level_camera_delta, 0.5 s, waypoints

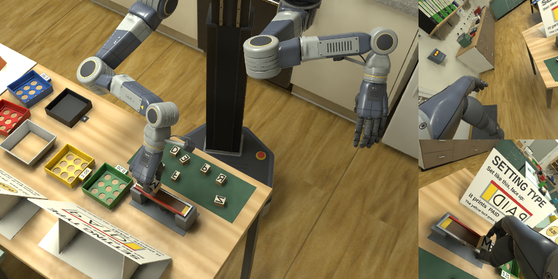R -148 1291 782, 6 99 10, -53 12 -84, 14, tips 15 26 124, 16 65 125, 7 45 63, -10 43 56, -22 42 51. L 414 1108 858, 0 100 0, 13 0 99, 96, tips 15 12 123, 21 -106 124, 4 -106 125, -13 -107 122, -28 -104 102. Base. Camera 1408, 1 81 59, 100 -1 0

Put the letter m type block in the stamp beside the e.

R499510499500500500486t501514496i502486496m500500500r500500500l500500500 Lt500500500 B500500500
